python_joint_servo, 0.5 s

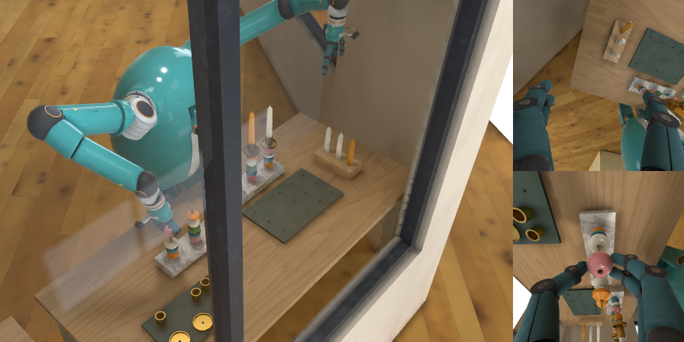R joints 61 130 -79 135 116 -48 -154, 233 -407 164, 7 24 -97, -96 29 0, 29, tips 0 -23 146, 12 25 147, -12 22 146. L joints 94 81 -52 89 -76 115 -55, 445 367 394, 0 0 -100, 0 -100 0, 126, tips 0 75 145, 12 -74 147, -12 -74 147. Torso joints 478. Base. Camera 963 -1331 1432, -32 67 -67, 90 44 1
right.servo_j([1.066, 2.265, -1.383, 2.358, 2.028, -0.842, -2.685])
right.gripper.move(0.029)
right.move_thumb(0.000, -0.023, 0.146)
right.move_index(0.012, 0.025, 0.147)
right.move_middle(-0.012, 0.022, 0.146)
left.servo_j([1.643, 1.416, -0.901, 1.554, -1.330, 2.012, -0.967])
left.gripper.move(0.126)
left.move_thumb(0.000, 0.075, 0.145)
left.move_index(0.012, -0.074, 0.147)
left.move_middle(-0.012, -0.074, 0.147)
torso.move(0.478)
base.move(0.000, 0.000, 0.000)

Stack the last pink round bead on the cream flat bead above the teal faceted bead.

right.servo_j([1.043, 2.239, -1.404, 2.354, 1.991, -0.803, -2.673])
right.gripper.move(0.014)
right.move_thumb(0.000, -0.013, 0.143)
right.move_index(0.012, 0.017, 0.145)
right.move_middle(-0.012, 0.017, 0.145)
left.servo_j([1.643, 1.416, -0.901, 1.555, -1.330, 2.012, -0.966])
